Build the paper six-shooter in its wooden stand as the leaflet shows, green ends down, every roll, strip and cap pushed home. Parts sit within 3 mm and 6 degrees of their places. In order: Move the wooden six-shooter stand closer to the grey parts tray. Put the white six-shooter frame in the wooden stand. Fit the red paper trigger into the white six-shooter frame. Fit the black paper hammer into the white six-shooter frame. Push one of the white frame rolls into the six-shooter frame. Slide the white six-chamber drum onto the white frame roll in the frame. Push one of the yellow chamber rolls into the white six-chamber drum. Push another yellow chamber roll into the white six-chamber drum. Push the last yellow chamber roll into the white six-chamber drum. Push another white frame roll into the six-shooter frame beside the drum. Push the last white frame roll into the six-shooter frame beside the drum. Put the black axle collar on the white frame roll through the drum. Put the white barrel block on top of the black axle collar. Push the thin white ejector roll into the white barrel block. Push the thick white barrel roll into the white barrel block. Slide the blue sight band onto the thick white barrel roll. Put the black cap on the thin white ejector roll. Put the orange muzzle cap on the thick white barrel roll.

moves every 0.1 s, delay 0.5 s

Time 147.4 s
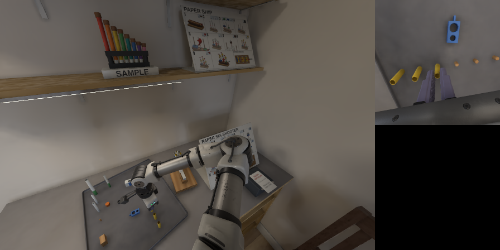C531 R451662329500600500433500574011e535571327 E500531

R518478540499511500500e512493491
R519481543500512500500e508494493
R519482543500512500500e505495495
R518483543500512500500e502496497
R519482544500513499500
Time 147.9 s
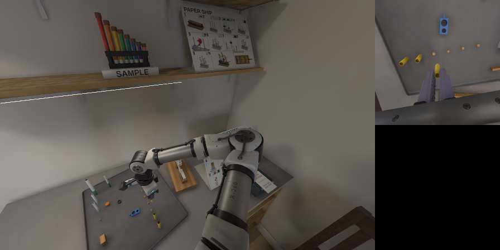C531 R454644335500600501437499578010e540561323 E500531

R518481544500512499500
R518481543500512500500
R518483543501512500500e492496504
R517484542501512500500e489496506
R515484540500511499500e487498507
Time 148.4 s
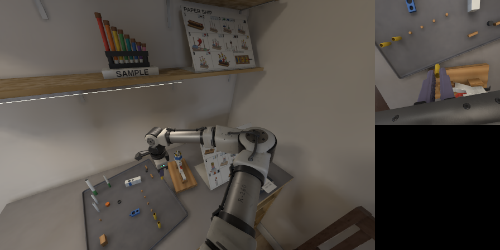C531 R464634358500600499456500590010e544558319 E500531

R513488533500509500500e488500507
R509494524501507500500
R505503513
R502510504500501499500
R501508501
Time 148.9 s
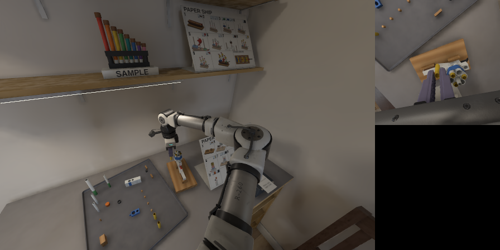C531 R474624381500600499478501597010e540556321 E500531

R500503500
hold
hold
hold
R499502500501500501500
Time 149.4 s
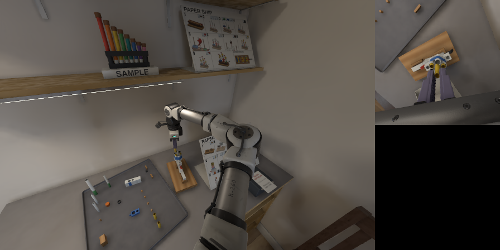C531 R478622392500600499488501599010e536558324 E500531

R498504500501500502500
R499505501
R500505501500500501500
R500506500
R500505500
